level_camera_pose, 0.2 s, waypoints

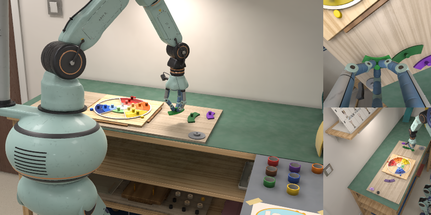R 76 653 1675, 1 100 0, 99 -1 17, 8, tips 0 -12 146, 10 6 146, -10 6 146. Base. Camera 734, 1 36 93, 100 -2 0
R519663669501600500599499517008t500500500i500500500m500500500 B500500500

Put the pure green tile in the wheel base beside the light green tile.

R504663672500600500600500493000t500511494i487492493m513492493
